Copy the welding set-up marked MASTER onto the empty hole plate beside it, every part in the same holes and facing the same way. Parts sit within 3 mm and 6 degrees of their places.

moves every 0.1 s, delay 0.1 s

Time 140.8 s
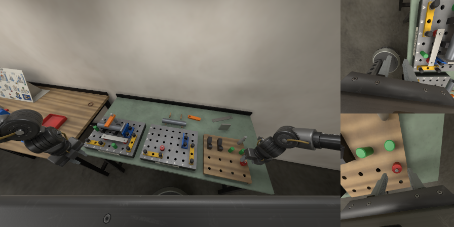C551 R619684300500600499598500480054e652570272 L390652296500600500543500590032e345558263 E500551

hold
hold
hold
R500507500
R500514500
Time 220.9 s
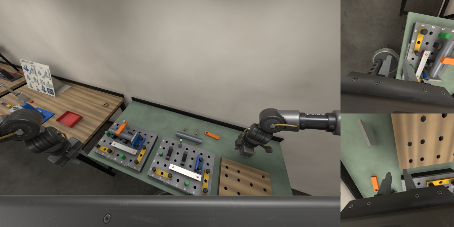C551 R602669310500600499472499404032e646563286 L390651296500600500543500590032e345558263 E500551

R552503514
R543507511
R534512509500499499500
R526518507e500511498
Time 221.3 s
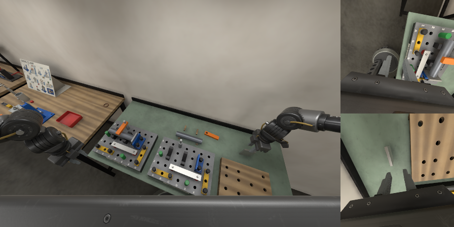C551 R625671316500600499473499404032e651562277 L390652296500600500543500590032e345558263 E500551

R517522504
R508519502
R502513501
R500506500
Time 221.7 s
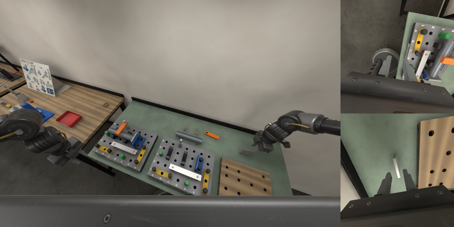C551 R633678318500600499474499403032e650566278 L390651296500600500543500590032e345558262 E500551

R500502499
hold
hold
hold
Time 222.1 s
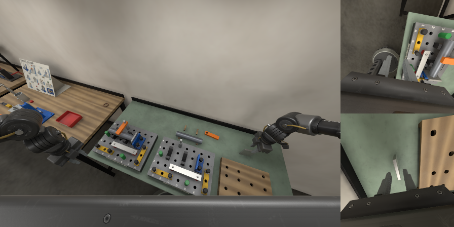C551 R633680318501600499474499403032e650567278 L390651296500600500543500590032e346558263 E500551

R500505500
R500510500501500500500
R500516500
R500520500
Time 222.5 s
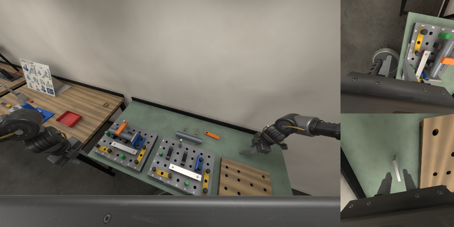C551 R633683318500600500474500403032e650568278 L390651296500600500543500590032e346558263 E500551

R500517500
R500511500
R500505500501500501500
R500502500
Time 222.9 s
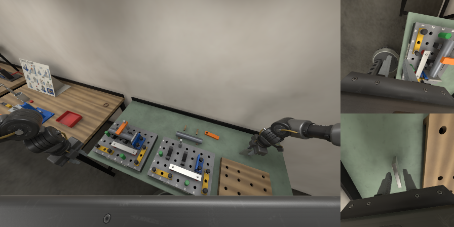C551 R633689318500600500474500403032e648572280 L390651296500600500543500590032e345558262 E500551

hold
R500500500500500500468
hold
hold
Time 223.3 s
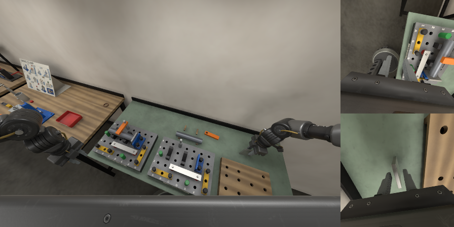C551 R633690318500600501474500403028e648573280 L390651296500600500543500590032e346558263 E500551

hold
hold
hold
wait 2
R500492500
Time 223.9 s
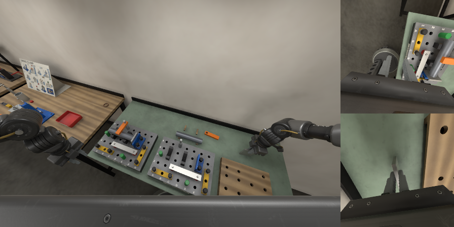C551 R633690318500600500474500403010e648573280 L390651296500600500543500590032e346558263 E500551

R500482500
R499465500
R497450499
R491442499e511471485
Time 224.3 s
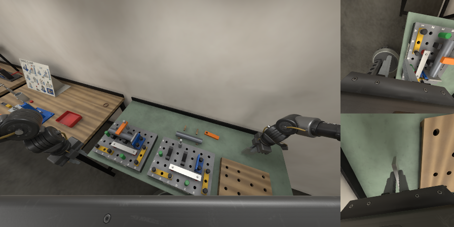C551 R633680317500600500474500403010e650568277 L390651296500600500543500590032e345558262 E500551

R483441497e508471489
R471447495499498500500
R460455493499495500500
R451467492500483500500
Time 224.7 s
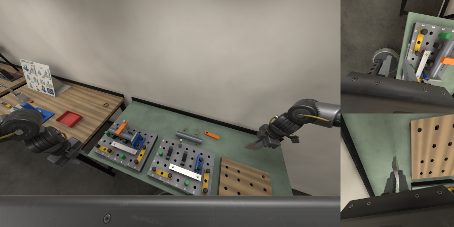C551 R624656316500600500476500403010e653557272 L390651296500600500543500590032e345558263 E500551

R445477491500470500500
R441486489500464500500
R439492489500464500500e474497543
R437497488499464500500e466498550
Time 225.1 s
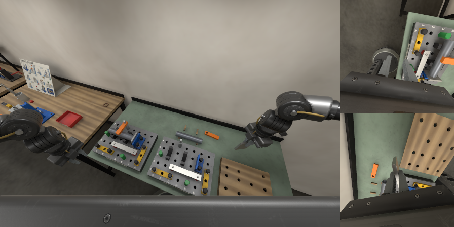C551 R600648312500600501519501402010e649554281 L390651296500600500543500590032e345558263 E500551

R437499488499465500500e458501552
R438499488500466500500e452503551
R439499489500466501500e445504550 Le501500500
R442501489499466501500e440498547
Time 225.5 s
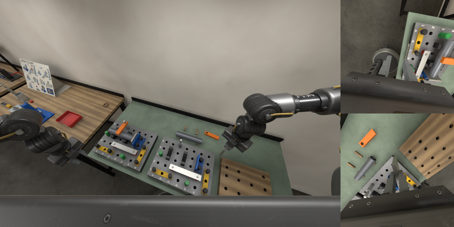C551 R574648307501600501565500424010e632554303 L390651296500600500543500590032e346558262 E500551

R446504489499468500500e436495541
R455505491500474500500e444500530
R463507493500480500500
R470510494500489501500
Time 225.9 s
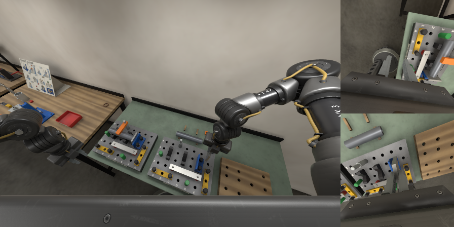C551 R553651303500600500591500459010e606555321 L390652296500600500543499590032e346558262 E500551

R475513494
R479515496
R482519496
R487523497
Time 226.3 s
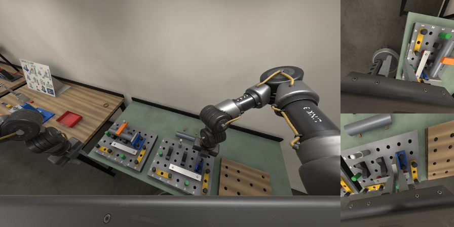C551 R542658301500600500593500464010e592562325 L390652296500600500543500590032e345558263 E500551

R492525498
R497526500
R500526500
R501521500
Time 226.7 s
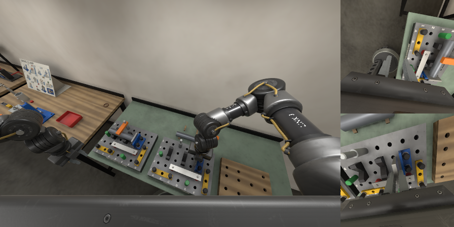C551 R539669301500600500593500464010e589572325 L390652296500600500543500590032e346558263 E500551

R501514499
R500506499
hold
hold
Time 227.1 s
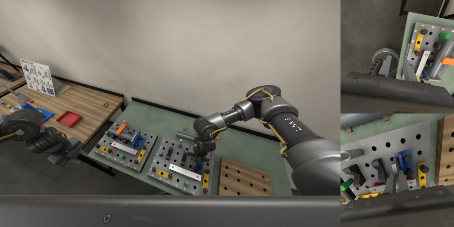C551 R539675301500600500593500464010e589579323 L390652296500600500543500590032e346558263 E500551

hold
hold
R501499500
R502501499
R502502498500499499500
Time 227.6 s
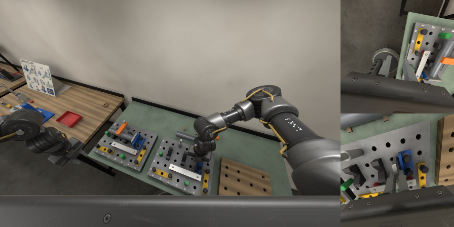C551 R539675301500600500593500464010e589579323 L390652296500600500543500590032e346558263 E500551

R503502498
R502501499
R501501500
R501501500
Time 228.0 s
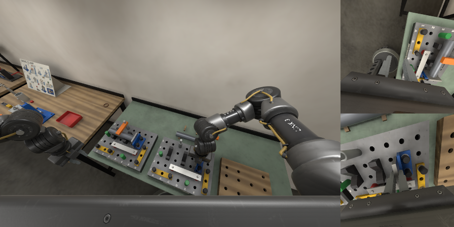C551 R540676300500600500594499465010e590580323 L390652296500600500543500590032e346558263 E500551

R501501499
R501502499
R500503499
R500503499
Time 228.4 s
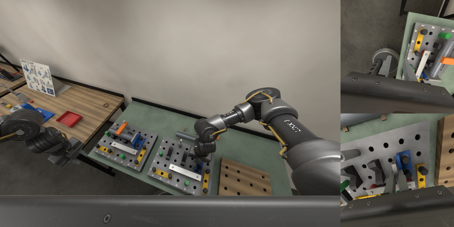C551 R540678300500600500594500465010e590581322 L390652296500600500543500590032e346558263 E500551

hold
hold
R500499500
hold
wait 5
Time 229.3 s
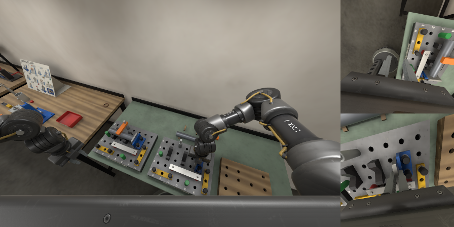C551 R540678300500600500594499465010e590581322 L390652296500600500543500590032e346558263 E500551

hold
R500500500500500500515
R500501499500500500510
R500503499501500500500
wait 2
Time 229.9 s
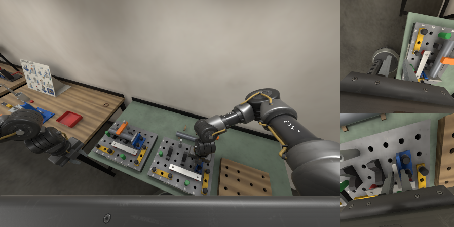C551 R540678300501600500594500465020e590581322 L390652296500600500543500590032e346558263 E500551

hold
R500499500
R501492500
R501484500
R500476502
R499474505500499500540
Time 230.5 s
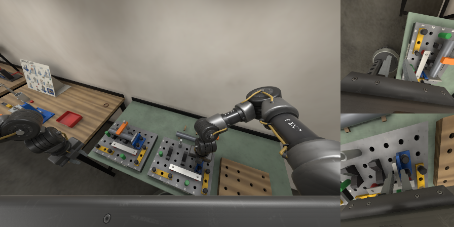C551 R541675300500600500594500465020e590579323 L390652296500600500543500590032e346558263 E500551

R499480514500494500540
R499491523500487500539
R498500532500475500500
R498506536499465500500e501492501
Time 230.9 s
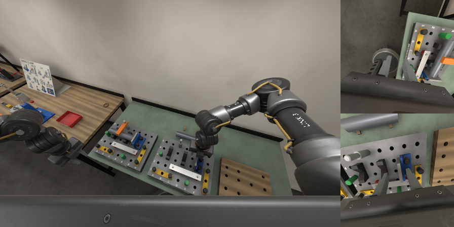C551 R540667306500600501597500474054e591571325 L390652296500600500543500590032e346558263 E500551

R498508538499459500500e498492502
R498509539500457500500e495495502
R498509538501457500500e491494503
R497509538501456500500
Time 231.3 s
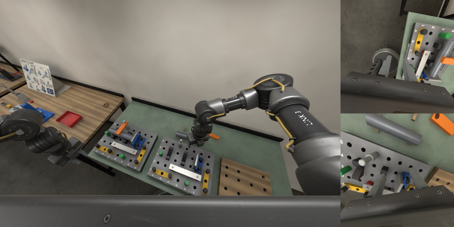C551 R539670322501600500595500531064e590568325 L390652296500600500543500590032e346558263 E500551

R497509538500457500500
R498510537500460500500
R498510532500464501500
R499511526500471501500e492509500
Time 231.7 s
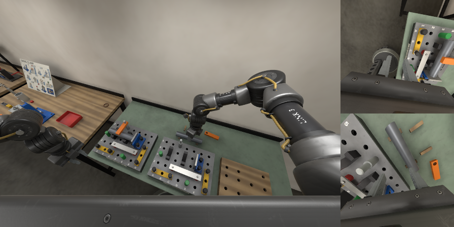C551 R538674338501600500559500581064e584566327 L390652296500600500543500590032e346558263 E500551

R500515522501484500500e492516499
R499520518
R499519511
R500515504
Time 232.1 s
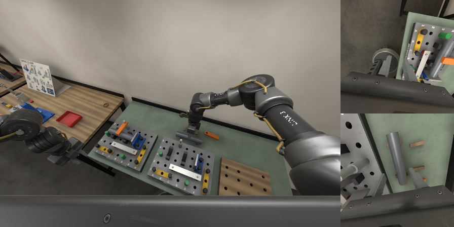C551 R538681348500600500535500594064e579571327 L390652296500600500543500590032e346558263 E500551

hold
R500502500
hold
hold
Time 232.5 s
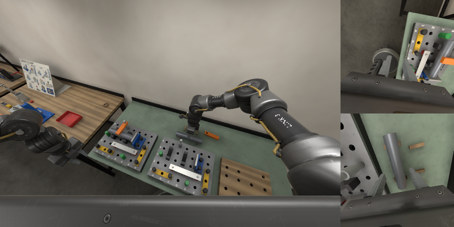C551 R538685349500600500535500594064e578574326 L390652296500600500543500590032e346558263 E500551

hold
R500506500
R500514500e497514497
R500521499e498523494
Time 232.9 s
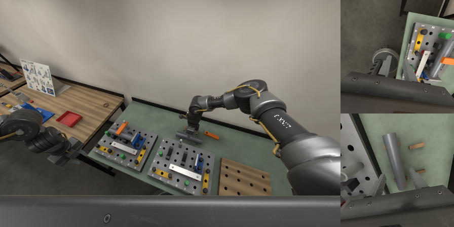C551 R538687350500600501535499594064e578575326 L390652296500600500543500590032e346558263 E500551

R501525500
R501527500
R500526500500500500500
R499521499
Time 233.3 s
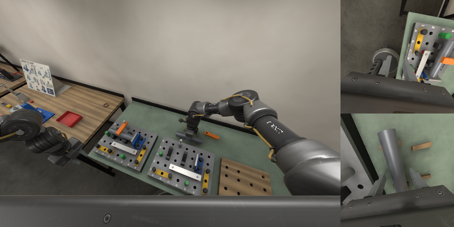C551 R538697349500600500535500594064e575585324 L390652296500600500543500590032e346558263 E500551

R499514500
R500507500
hold
hold
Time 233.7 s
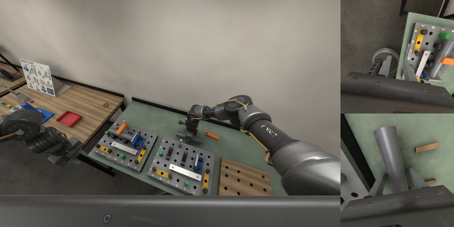C551 R537703349500600500535500594064e572590322 L390652296500600500543500590032e346558263 E500551

R500500500500500500464
R500500500
hold
hold
hold
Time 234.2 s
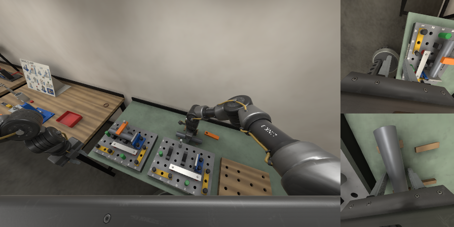C551 R537703349500600500535500594049e572590322 L390652296500600500543500590032e346558263 E500551

hold
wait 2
R500492500
R500481500
R500463501500500501500
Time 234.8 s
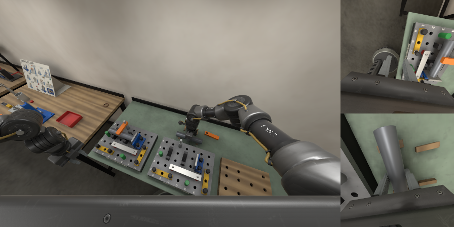C551 R537702349500600500535500594042e573589322 L390652296500600500543500590032e346558263 E500551

R500448499
R498439496
R495437491
R490440483
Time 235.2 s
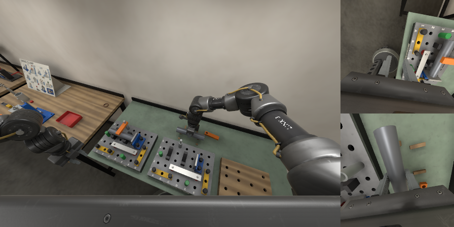C551 R537683348499600500535500594042e580576326 L390652296500600500543500590032e346558262 E500551

R485448475
R479464466
R474478457
R471490450
